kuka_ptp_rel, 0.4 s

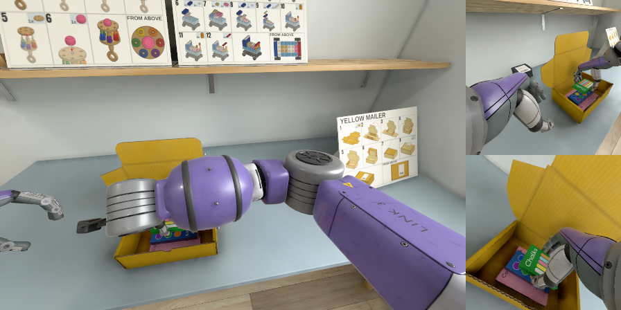R joints 108 1 -90 103 41 -98 96, 452 140 88, -1 0 -100, 100 5 -1, 53, tips 16 12 124, 21 80 126, 4 80 125, -13 81 122. L joints 93 103 -73 106 140 -48 -28, 407 376 163, -7 -50 -86, -95 29 -9, 47, tips 15 -16 124, 21 -77 125, 4 -78 125, -12 -79 122. Torso joints 361. Base. Head -6 36. Camera 193 -9 477, 81 -8 -58, -10 -99 0

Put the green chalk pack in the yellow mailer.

R: PTP_REL {A1 -3.10, A2 -0.15, A3 -3.67, A4 -2.51, A5 -3.72, A6 3.61, A7 0.93}
R: GRIP(38.2)
R: SET_thumb({thumb_x -1.0, thumb_y -0.1, thumb_z -0.9})
L: PTP_REL {A1 -0.01, A2 -0.01, A3 -0.07, A4 -0.04, A5 0.05, A6 0.02, A7 -0.10}
